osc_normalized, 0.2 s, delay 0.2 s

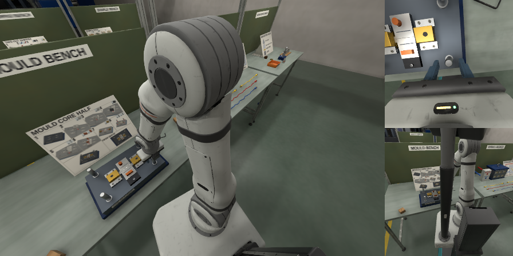R 393 128 127, 26 8 -96, 28 -96 0, 49. Base. Head -29 47. Camera -6 112 714, 60 -33 -73, -48 -88 0

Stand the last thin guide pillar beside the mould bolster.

[0.022, 0.012, 0.222, 0.000, 0.000, 0.000, -0.27, 0.000, 0.000, 0.000, 0.000, 0.000]
